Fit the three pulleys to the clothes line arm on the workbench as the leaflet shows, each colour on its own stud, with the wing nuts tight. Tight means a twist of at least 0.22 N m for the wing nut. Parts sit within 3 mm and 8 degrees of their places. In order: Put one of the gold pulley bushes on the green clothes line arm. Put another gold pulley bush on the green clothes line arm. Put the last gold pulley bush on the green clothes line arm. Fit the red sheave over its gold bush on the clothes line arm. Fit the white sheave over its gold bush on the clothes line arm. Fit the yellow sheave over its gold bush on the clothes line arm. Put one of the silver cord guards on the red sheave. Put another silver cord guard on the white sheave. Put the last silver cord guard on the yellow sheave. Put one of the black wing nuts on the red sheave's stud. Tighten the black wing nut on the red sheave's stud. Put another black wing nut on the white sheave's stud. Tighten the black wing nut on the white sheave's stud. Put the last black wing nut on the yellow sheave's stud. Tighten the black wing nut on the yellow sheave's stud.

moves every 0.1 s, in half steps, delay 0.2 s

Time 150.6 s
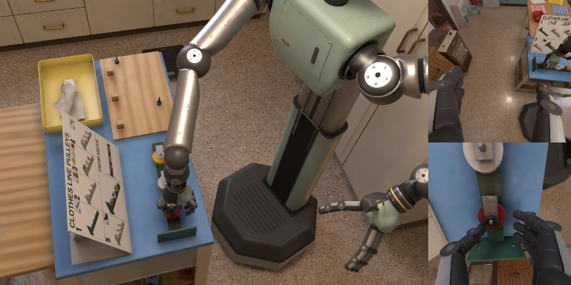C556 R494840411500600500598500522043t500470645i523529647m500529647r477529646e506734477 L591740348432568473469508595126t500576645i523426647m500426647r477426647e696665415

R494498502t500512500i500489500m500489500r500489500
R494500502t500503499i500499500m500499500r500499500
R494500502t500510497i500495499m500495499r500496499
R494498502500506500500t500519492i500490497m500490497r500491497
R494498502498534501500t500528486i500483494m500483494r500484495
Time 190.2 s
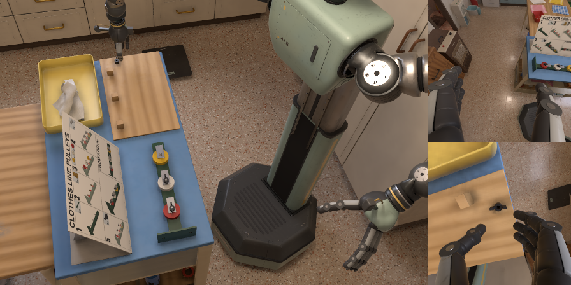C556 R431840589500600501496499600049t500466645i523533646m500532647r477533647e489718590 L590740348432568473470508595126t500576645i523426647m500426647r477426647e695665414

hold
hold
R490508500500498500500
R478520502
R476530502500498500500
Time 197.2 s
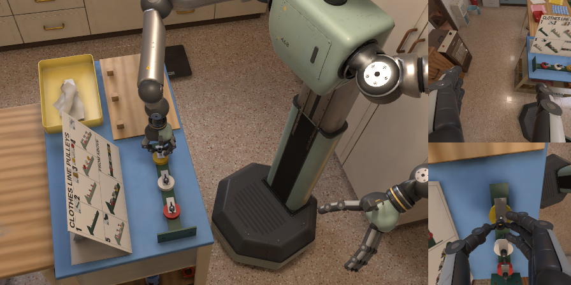C556 R477834467500600501597500524033t500476645i523519645m500526647r477518645e475728532 L591740348432568473470508595126t500576645i523426647m500426647r477426647e696665414

R501500502t500501500m500494499
R503504500503500500500
R506506501506500498500
R504510502i500501500m500495499r500501500
R503516503
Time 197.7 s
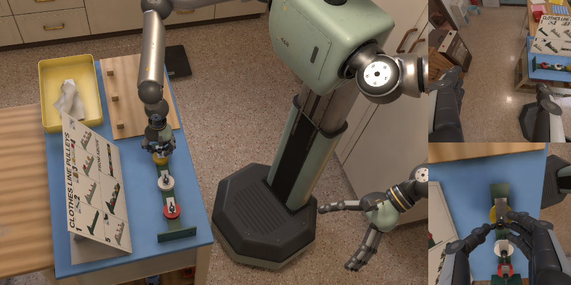C556 R477835466500600503597499524034t500475645i523521646m500526647r477519646e475728529 L591740348432568473469508595126t500576645i523426647m500426647r477426647e696665414

R501520504t500502499m500496499
R501520504500506500500
R500514503500540500500t500503499m500495499
R498504504498580501500t500504499i500499500m500493498r500499500
R497500505498600501500t500506499i500498500m500491498r500498500
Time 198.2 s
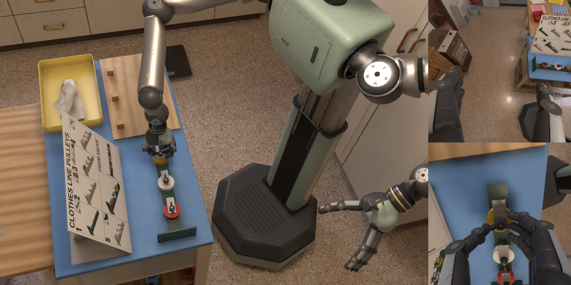C556 R478840466501600503599498512034t500475645i523522646m500526647r477520646e476732528 L591740348432568473469508595126t500576645i523426647m500426647r477426647e696665414

R498500507500600500500m500493499e504518512
R498500504500564500500t500501500i500499500m500498500r500500499
R501500504500524500500t500497500i500502500m500505501r500502500
Rt500494501i500504500m500507501r500504500
Rt500492500i500507500m500508500r500508500
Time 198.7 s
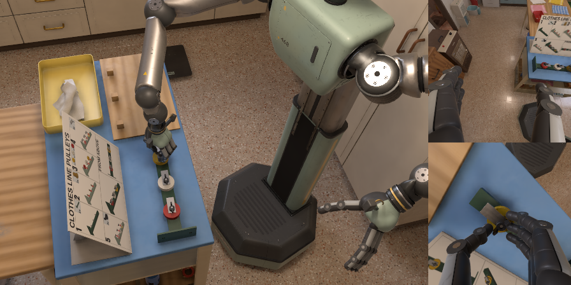C556 R477840467502600502585499448028t500478644i523521646m500523647r477519646e477736531 L591740348432568473470508595126t500576645i523426647m500426647r477426647e695665414

Rt500490501i500509501m500509500r500511501
Rt500491500i500510500m500508499r500511500
Rt500493500i500507500m500505500r500508501
Rm500502500
R501498502r500502500
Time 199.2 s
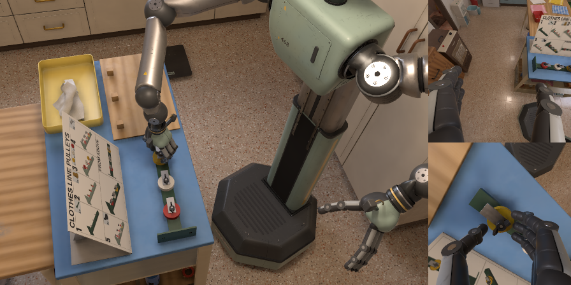C556 R477840467502600502585499448048t500467645i523531647m500533646r477531646e477736532 L591740348432568473470508595126t500576645i523426647m500426647r477426647e695665414

hold
Rm500499500
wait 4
R501498504
hold
hold
hold
R527496514500488500500
R553492521500476500500
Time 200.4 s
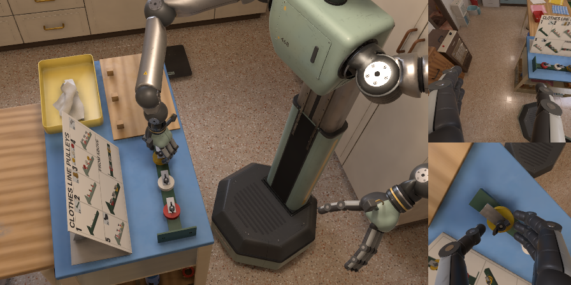C556 R478840467502600502585499448050t500465645i523533646m500533647r477533646e477735532 L591740348432568473470508595126t500576645i523426647m500426647r477426647e696665414

R558494515500470500500
R547498498500470500500
R537500485500470500500
R526500479500470500500
R511500473500470500500
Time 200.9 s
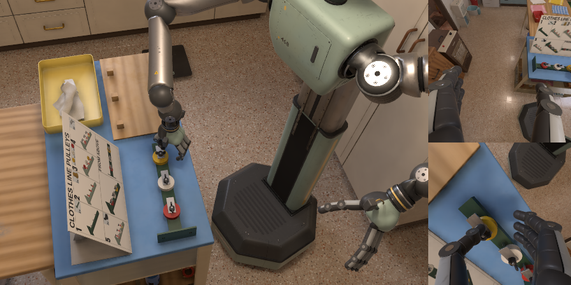C556 R490839468501600502596499472050t500465645i523533646m500533647r477533646e477736531 L591740348432568473469508595126t500576645i523426647m500426647r477426647e696665414

R497498471499470498500
R482498478500470500500
R467498488500470500500
R461498503500472500500
R459500520500472500500
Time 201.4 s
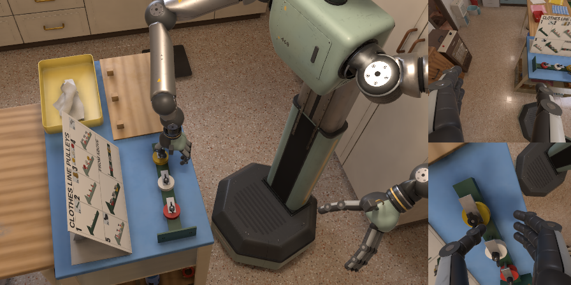C556 R487839461501600503600499502048t500467644i523533646m500533647r477533646e478734525 L591740348432568473469508595126t500576645i523426647m500426647r477426647e695665414

R468500536500470500500t500497501
R479500548500472500500e489482534
R495498548498484501500t500497501
R511500545
R526500533500500500500t500499500
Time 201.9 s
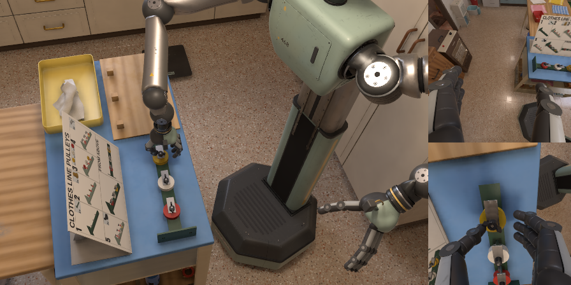C556 R482839470500600503597499523051t500464645i523533646m500533647r477533646e476731531 L591740348432568473470508595126t500576645i523426647m500426647r477426647e696665414

R536500519
R539500504
R538500490t500503499
R528498475t500504499
R516498466t500505499
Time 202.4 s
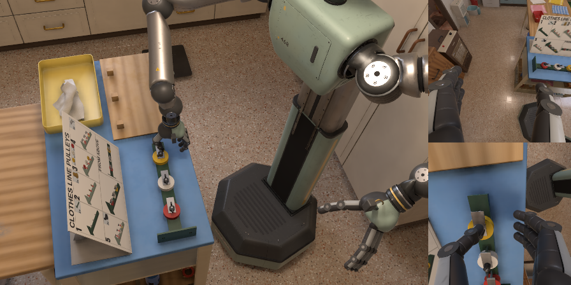C556 R490840472500600504597499523054t500462645i523533646m500533647r477533646e476732534 L591740348432568473470508595126t500576645i523426647m500426647r477426647e695665414

R500498459t500505500
R486498460
R472498471
R462498487
R458498506t500497500
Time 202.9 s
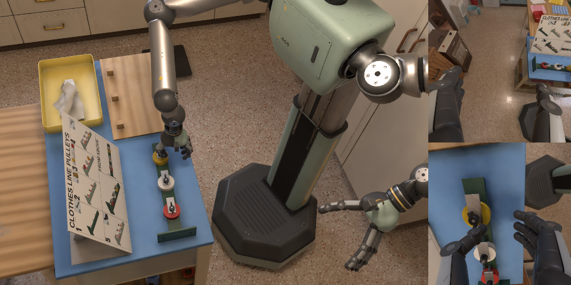C556 R488840464500600504597499523046t500470645i523533646m500533647r477533646e477733526 L591740348432568473469508595126t500576645i523426647m500426647r477426647e695665414

R464500522t500495500
R475500536
R488498543500500500500t500494501
R506498542t500495501
R520500538e496496527
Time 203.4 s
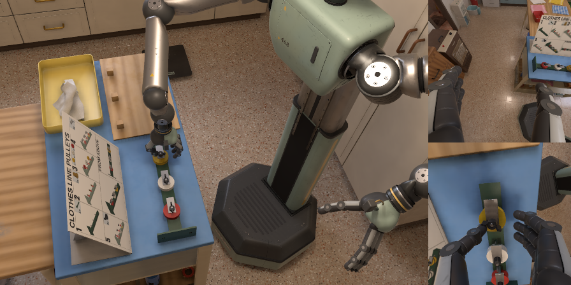C556 R481840470500600503597499524051t500465645i523533646m500533647r477533646e476731531 L591740348432568473470508595126t500576645i523426647m500426647r477426647e696665414

R533500525e497496513
R539500510t500501500
R538500493t500503499
R535500480t500504499
R523500468t500505499
